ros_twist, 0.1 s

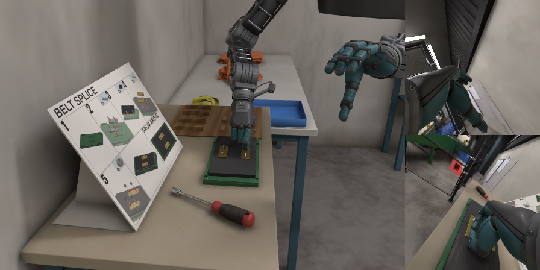R 434 -43 24, 5 7 -100, 70 71 8, 0, tips 17 35 106, 18 56 109, 6 45 63, -10 43 56. L 539 324 299, 79 22 -57, -55 -15 -82, 96, tips 15 12 123, 21 -106 124, 4 -106 125, -13 -107 122. Base. Camera 1045 698 479, -49 -78 -39, -84 54 -2

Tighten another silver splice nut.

right_twist: {linear: {x: 0.005, y: -0.008, z: 0.001}, angular: {x: 0.17, y: 0.16, z: -2.05}}
right_gripper: {position: 0.001}
right_thumb: {thumb_x: 0.000, thumb_y: 0.000, thumb_z: 0.000}
right_index: {index_x: 0.000, index_y: 0.000, index_z: 0.000}
right_middle: {middle_x: 0.000, middle_y: 0.000, middle_z: 0.000}
right_ring: {ring_x: 0.000, ring_y: 0.000, ring_z: 0.000}
left_twist: {linear: {x: 0.000, y: 0.000, z: 0.000}, angular: {x: 0.00, y: 0.00, z: 0.00}}
left_gripper: {position: 0.096}
left_thumb: {thumb_x: 0.000, thumb_y: 0.000, thumb_z: 0.000}
left_index: {index_x: 0.000, index_y: 0.000, index_z: 0.000}
left_middle: {middle_x: 0.000, middle_y: 0.000, middle_z: 0.000}
left_ring: {ring_x: 0.000, ring_y: 0.000, ring_z: 0.000}
cmd_vel: {linear: {x: 0.000, y: 0.000}, angular: {z: 0.00}}
